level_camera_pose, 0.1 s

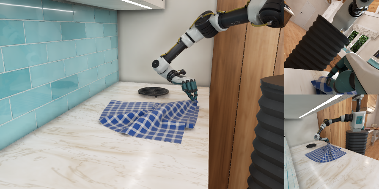R 249 327 1088, 32 83 -46, 48 -56 -68, 0, tips 14 40 124, 16 54 126, 7 45 65, -11 43 58, -22 41 53. Camera 376, 0 27 96, 100 0 0
R562582522532583454548444432000t500500500i500500500m500500500r500500500l500500500

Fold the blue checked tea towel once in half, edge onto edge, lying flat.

R564586524520583449558448437000t502507498i501493498l500500499
